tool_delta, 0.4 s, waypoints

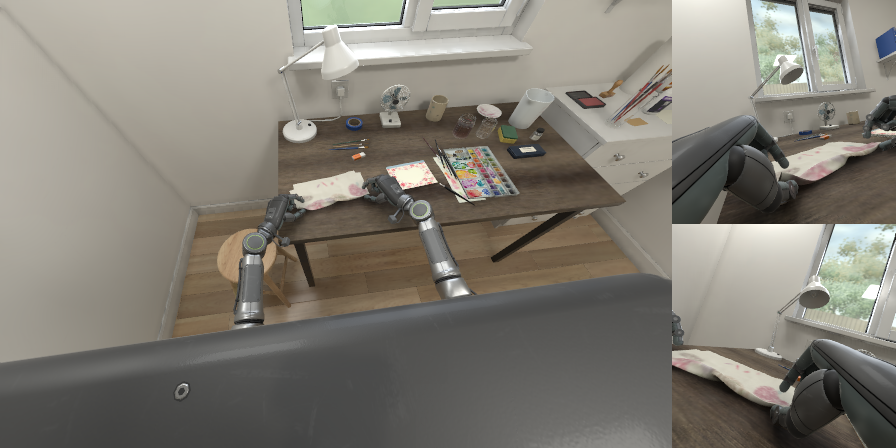R 121 700 576, -54 73 41, -27 -62 74, 11, tips 18 36 148, 18 76 149, 8 52 88, -12 48 79, -25 46 71. L -133 701 506, 53 65 55, 7 62 -79, 9, tips 18 -36 148, 18 -76 149, 8 -51 88, -12 -48 79, -26 -46 71. Camera 728, 0 85 52, 100 0 0

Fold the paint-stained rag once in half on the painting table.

R484499483500500500507t500494500i500505500m500501500r500500500l500500500 L493505479500500500510t499508500i499497500m500500500l500500500
